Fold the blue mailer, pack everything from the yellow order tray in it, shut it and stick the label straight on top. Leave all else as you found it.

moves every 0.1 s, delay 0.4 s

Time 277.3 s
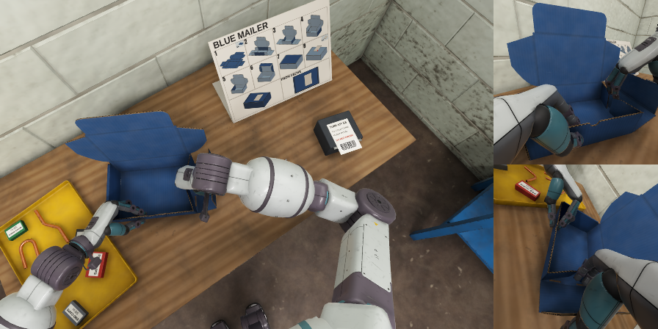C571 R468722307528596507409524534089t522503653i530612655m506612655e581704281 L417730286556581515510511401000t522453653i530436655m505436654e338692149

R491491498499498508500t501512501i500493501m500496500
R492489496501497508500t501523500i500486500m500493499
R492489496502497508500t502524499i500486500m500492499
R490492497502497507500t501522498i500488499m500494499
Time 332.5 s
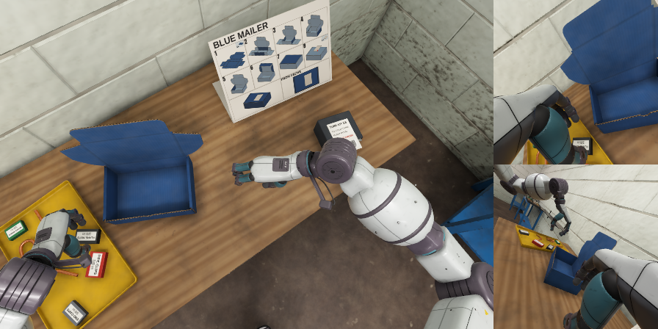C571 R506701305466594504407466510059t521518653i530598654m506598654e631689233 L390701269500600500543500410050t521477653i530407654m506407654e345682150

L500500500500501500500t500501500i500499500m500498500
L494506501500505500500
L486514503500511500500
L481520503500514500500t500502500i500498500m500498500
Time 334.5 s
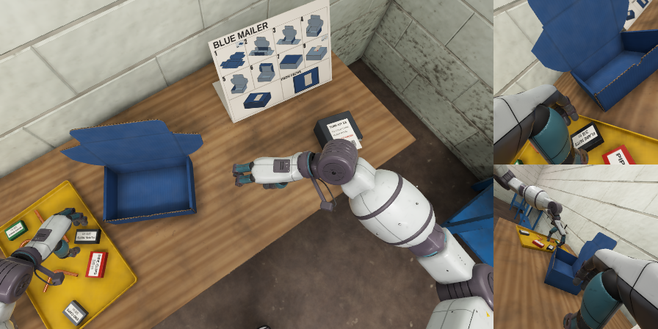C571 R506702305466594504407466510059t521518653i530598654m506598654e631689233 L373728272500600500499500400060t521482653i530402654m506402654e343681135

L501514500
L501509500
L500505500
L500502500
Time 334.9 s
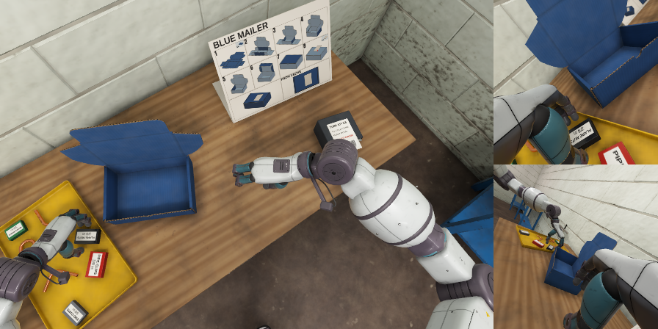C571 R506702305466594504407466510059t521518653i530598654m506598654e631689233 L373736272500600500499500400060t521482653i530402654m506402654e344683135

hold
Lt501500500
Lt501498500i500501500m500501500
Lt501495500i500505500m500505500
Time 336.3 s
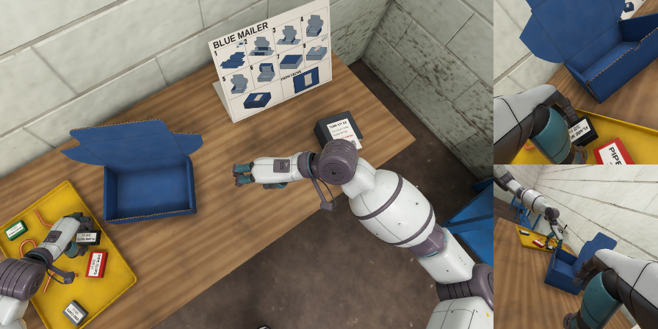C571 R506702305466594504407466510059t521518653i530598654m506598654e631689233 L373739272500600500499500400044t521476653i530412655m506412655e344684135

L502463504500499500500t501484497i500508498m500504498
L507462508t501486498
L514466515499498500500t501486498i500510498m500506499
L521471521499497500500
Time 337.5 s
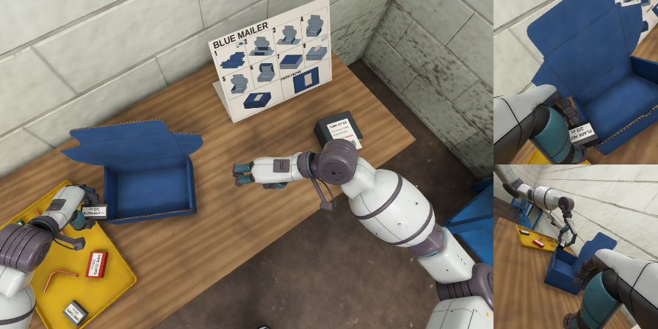C571 R506702305466594504407466510059t521518653i530598654m506598654e631689233 L389713290500600500509500400040t521475653i530414654m506414655e347684158

L513527513
L504530505
L500533501
L499532500
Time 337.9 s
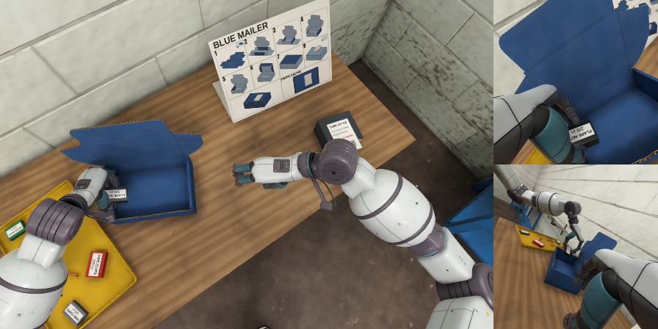C571 R506702305466594504407466510059t521518653i530598654m506598654e631689233 L402716303500600500514500401040t521475653i530414654m506414655e356689174

L501527500
L501521500
L501515500
L500514498e501502497
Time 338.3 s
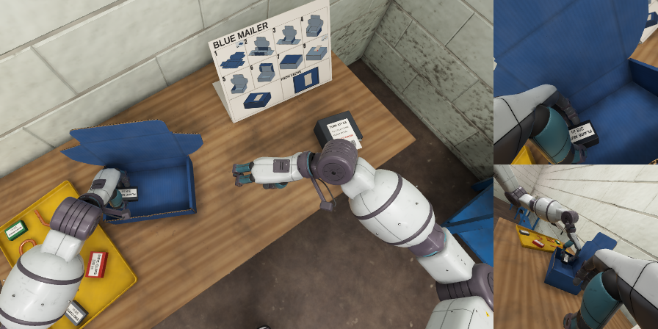C571 R506701305466594504407466510059t521518653i530598654m506598654e631689233 L404729305500600500514500401040t521475653i530414654m506414655e360694176

L500510499
hold
hold
hold
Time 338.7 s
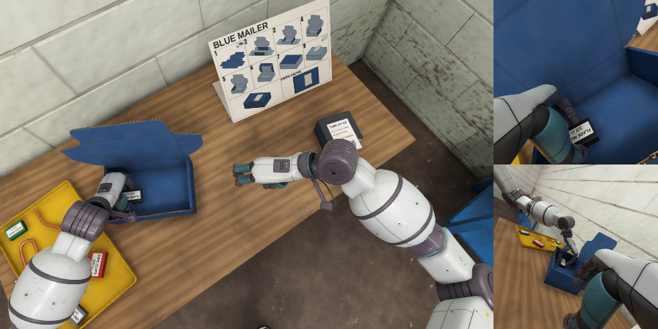C571 R506701305466594504407466510059t521518653i530598654m506598654e631689233 L404737305500600500514500401040t521475653i530414654m506415655e362698174

L500501500t501488498i500506499m500504498
L500500500t500495500i500502500m500501500
L500499500t500501500i500499500m500499500
L500497500
L500486500t500501500i500499500m500499500
L500473500m500499500
L500462500t500502500i500498500m500497500
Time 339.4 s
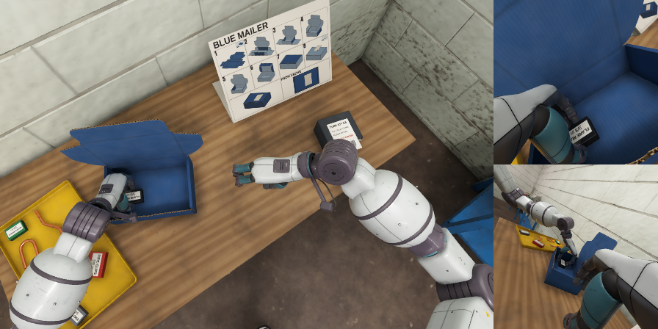C571 R506702305466594504407466510059t521518653i530598654m506598654e631689233 L404738305500600501514500401041t521475653i530414654m505414655e362697173

L500459497t500505500i500493500m500491500
L496462488i500492500e487483498
L491471476499502500500t500498499i500498500m500498499
L487484465499504500500t500500499i500498500m500499499
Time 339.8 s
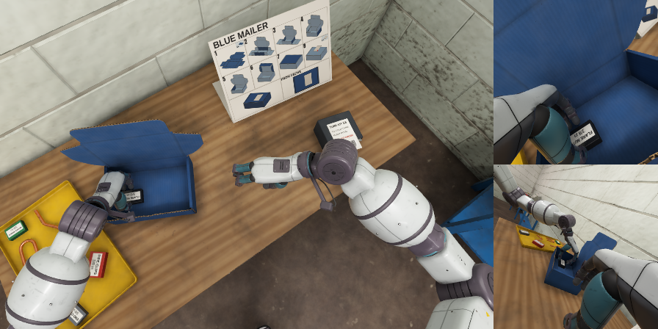C571 R506701305466594504407466510059t521518653i530598654m506598654e631689233 L404730305500600501514501401044t521477653i530413654m505413655e361694175

L486494459500505500500i500499500m500499500
L485500457500506500500t500505500i500494500m500494500
L484502458499506500500t500502500i500498500m500498500
L484503458499506499500t500504501i500496500m500496500
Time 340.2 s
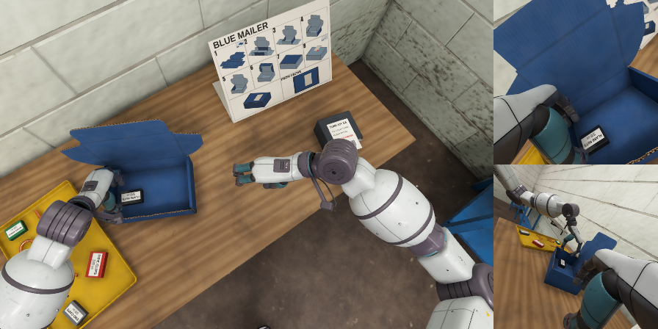C571 R506702305466594504407466510059t521518653i530598654m506598654e631689233 L402717300500600501513501401054t521480653i530406654m505405655e356689173

L485502458499506499500t500502500i500499500m500499500
L485502457499506500500t500505500i500495500m500495500
L484503457499506500500t500501500i500499500m500499500e485475452
L485510460499504499500t500504500i500496500m500496500
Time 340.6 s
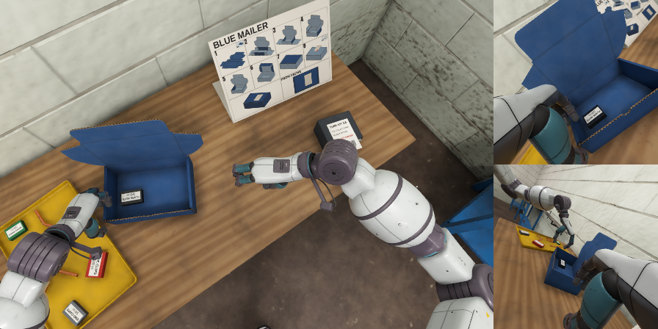C571 R506701305466594504407465510059t521518653i530598654m506598654e631689233 L396715282499600501505501400059t521482653i530403654m505402654e348685154

L488519465499503499500t500506500i500494500m500494500
L491528474t500509500i500490500m500491500
L493530483t500509500i500491500m500491500
L496520491
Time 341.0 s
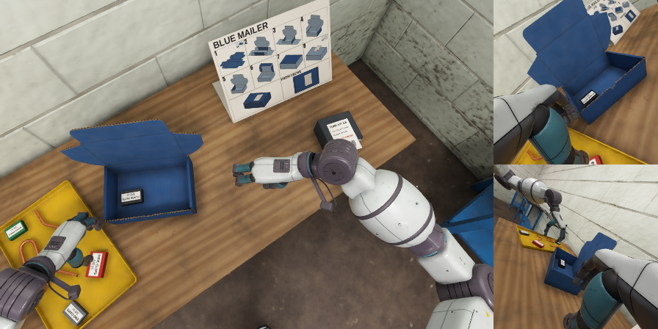C571 R506702305466594504407465510059t521518653i530598654m506598654e631689233 L389716264499600501496501400066t521485653i530399654m505399654e341677134

L499507497
hold
hold
L500511500
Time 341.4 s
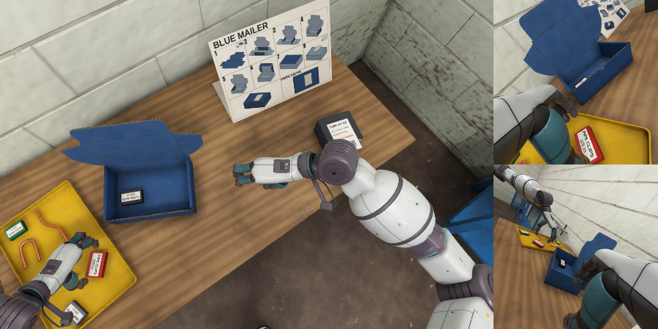C571 R506701305466594504407465510059t521518653i530598654m506598654e631689233 L385726252500600500493500400082t521493653i530391654m505391654e339672120

L500521500
L501524499
L500519500
L500514500
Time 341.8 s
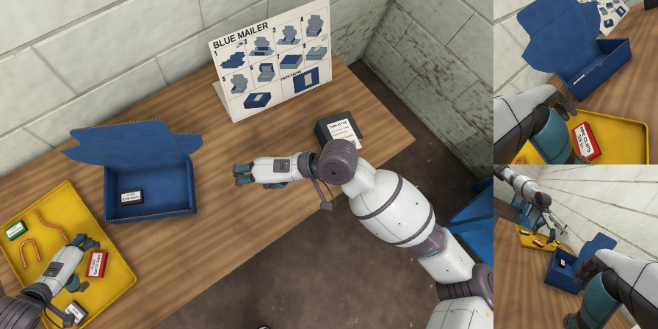C571 R506702305466594504407466510059t521518653i530598654m506598654e631689233 L385728251500600500494500400087t521496653i530388654m505388654e340672119

L500509500
L500504500
hold
hold
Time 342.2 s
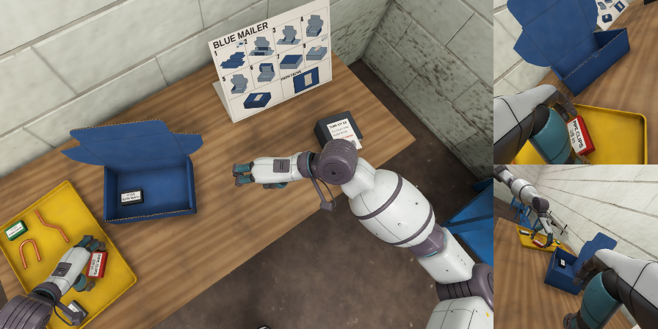C571 R506702305466594504407466510059t521518653i530598654m506598654e631689233 L385737251500600500494500400087t521496653i530388654m505388654e341676118

Lm501499500
hold
L499500501
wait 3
Lt500495500i500504500m500504500
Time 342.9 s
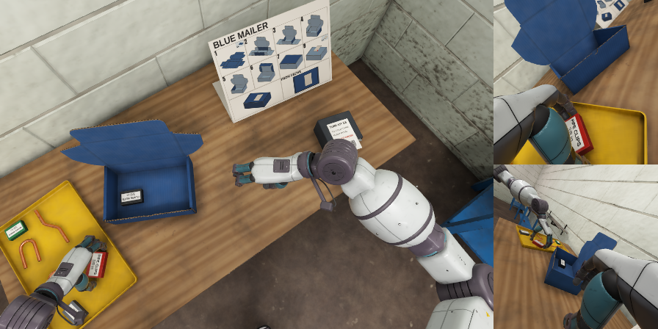C571 R506702305466594504407466510059t521518653i530598654m506598654e631689233 L385739251500600500494500400088t521496653i530388654m506388654e342677118

Lt500494500i500506500m500505500
Lt500494500
Lt500494500i500506500m499505500
Lt500495500i500506500m499505500
Lt500495500i500506500m500505500
Lt500501500i499500500m500505500
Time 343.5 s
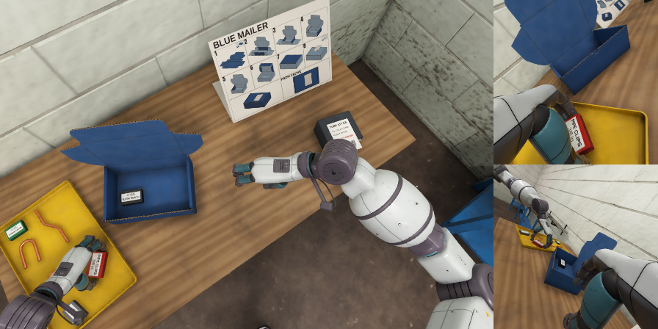C571 R506702305466594504407466510059t521518653i530598654m506598654e631689233 L385739251500600500494500400082t521493653i530392654m506390654e342677118

Lt500499500i500501500m501500500
Lt501492500i500504500m500501500
Lt501485500i500509500m500502500
Lt501481499i500512499m500505499
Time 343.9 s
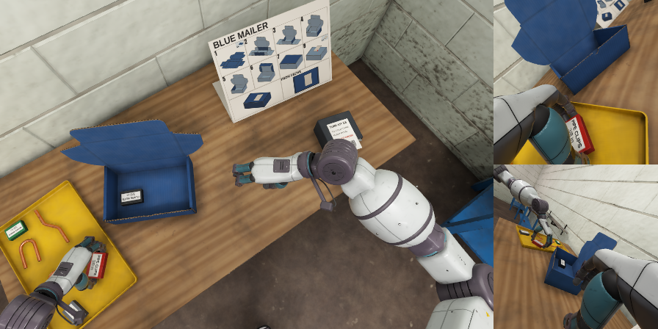C571 R506702305466594504407466510059t521518653i530598654m506598654e631689233 L385739252500600500494500400073t521490653i530397654m506397654e342677118

hold
Li499513499m500507499
hold
hold
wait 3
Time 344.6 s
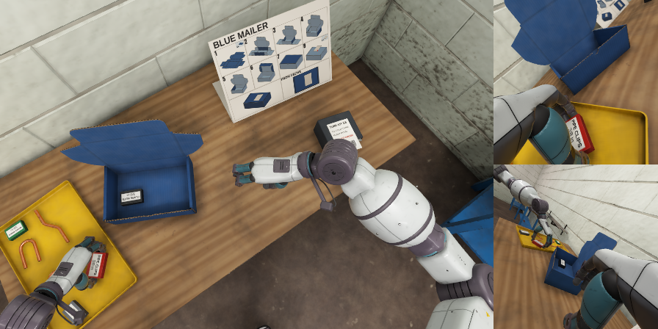C571 R506702305466594504407466510059t521518653i530598654m506598654e631689233 L385739252500600500494500400069t521487653i530398654m506397654e342677119

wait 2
L500492500
L500483500
L500474499e494487500
L501470499
L504465503500499500500
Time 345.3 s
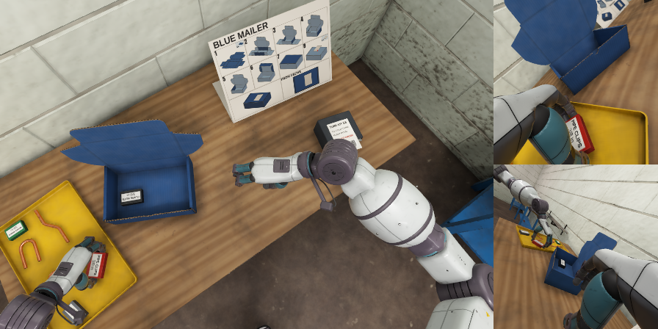C571 R506702305466594504407466510059t521518653i530598654m506598654e631689233 L385739251500600500494500400069t521487653i530398654m506397654e342677119

L508463508500498500500
L515465515500497500500
L522471522500496500500
L527484528499496500500
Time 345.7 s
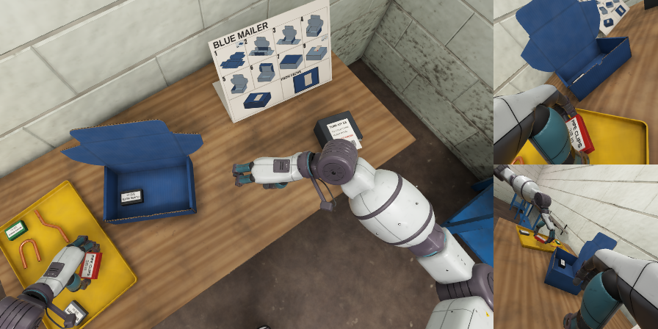C571 R506701305466594504407466510059t521518653i530598654m506598654e631689233 L385725252499600500494500400069t521487653i530398654m506397654e339672120

L531495531499497500500e512523547
L532500532500497500500
L531500531501497500500
L532500530500497500500
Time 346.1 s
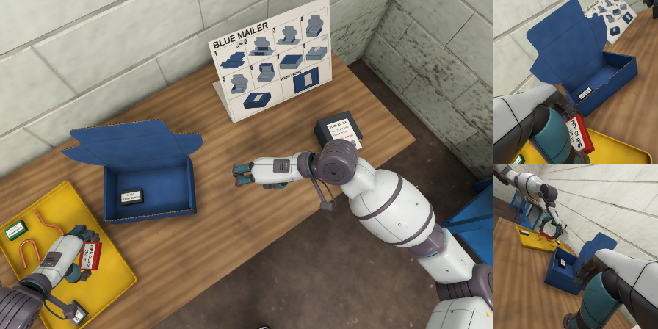C571 R506701305466594504407466510059t521518653i530598654m506598654e631689233 L392713259500600501499501400069t521487653i530398654m506397654e340675128

L533498531500497501500
L534499532501498501500
L533500531501498500500e521512543
L532500530500497500500
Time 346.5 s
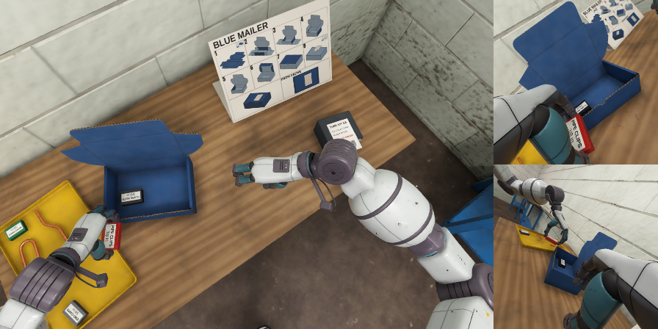C571 R506702305466594504407466510059t521518653i530598654m506598654e631689233 L406713272500600500504500400069t521487653i530398654m506397654e346685148

L532500530500497500500
L532499531501497500500
L531500531501497500500t500482498i501511499m500505499e525504537
L530500532501497501500
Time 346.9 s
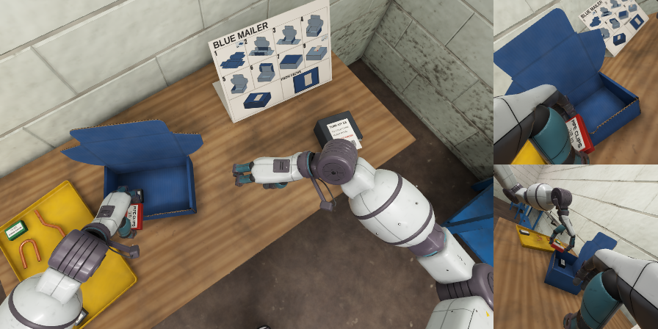C571 R506702305466594504407466510059t521518653i530598654m506598654e631689233 L420713286500600500508500400069t521487653i530398654m506397654e356692168

L530502532501498501500
L527511527
L521520521500499500500
L512529512
